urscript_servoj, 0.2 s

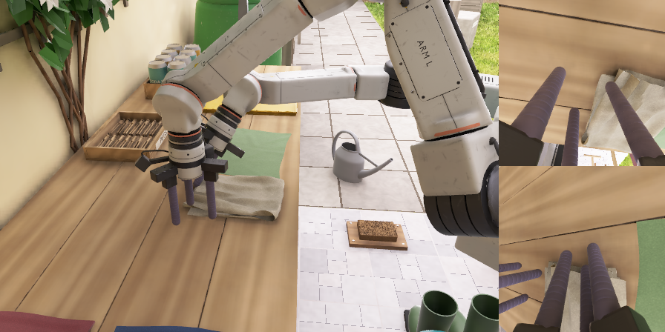R joints 91 -18 90 45 92 61 -40, 632 402 885, 5 66 -75, 99 -13 -5, 28. L joints 149 -3 -36 108 38 -60 -143, 503 472 894, -5 2 -100, 91 -40 -5, 68. Torso joints 600. Camera -115 806 1417, 67 -53 -51, -62 -78 -1
servoj([1.5913, -0.3156, 1.5747, 0.7935, 1.6115, 1.0687, -0.7044]) # right
rq_move(193) # right
servoj([2.6093, -0.0603, -0.6203, 1.8869, 0.6717, -1.0502, -2.4943]) # left
rq_move(106) # left
set_torso([0.600])

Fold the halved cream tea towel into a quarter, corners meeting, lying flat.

servoj([1.5898, -0.3170, 1.5729, 0.7912, 1.6098, 1.0670, -0.7057]) # right
rq_move(192) # right
servoj([2.6197, -0.0754, -0.6379, 1.8880, 0.6892, -1.0794, -2.4997]) # left
rq_move(31) # left
